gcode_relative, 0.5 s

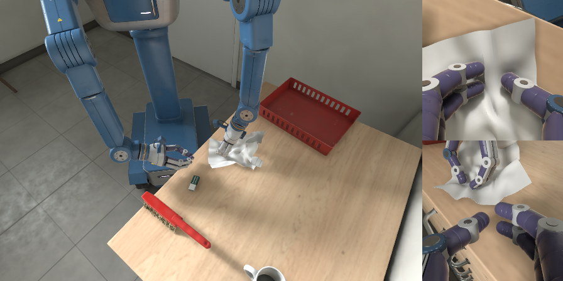R 502 119 58, 0 91 -40, 99 5 13, 6, tips 0 -12 145, 12 11 147, -12 11 147. L 453 255 18, -3 -34 -94, -91 39 -11, 17, tips 0 18 144, 12 -17 146, -12 -16 145. Camera 996 153 799, -60 6 -80, 13 99 -2

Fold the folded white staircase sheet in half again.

T1 G91 G1 X0.0 Y0.0 Z0.0 A0.0 B0.0 C0.0 S6.0
T2 G91 G1 X28.6 Y-19.9 Z0.0 A0.3 B0.0 C6.8 S18.5
